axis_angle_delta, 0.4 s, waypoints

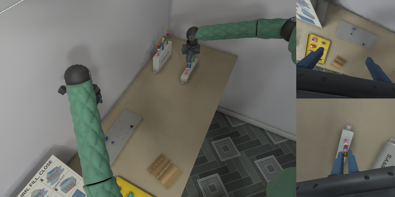R 606 -859 172, 0 0 -100, 94 34 0, 12. L 888 -150 421, 0 0 -100, 0 -100 0, 110. Base. Camera 501 207 1123, 22 -56 -80, -94 -33 -2

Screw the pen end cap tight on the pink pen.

right position: 0.0 0.0 0.0; rotation: 0.00 0.00 -1.00 48.5; gripper: 0.8
left position: 0.0 0.0 0.0; rotation: -0.95 0.32 -0.05 0.1
base: 0.0 0.0 0.0
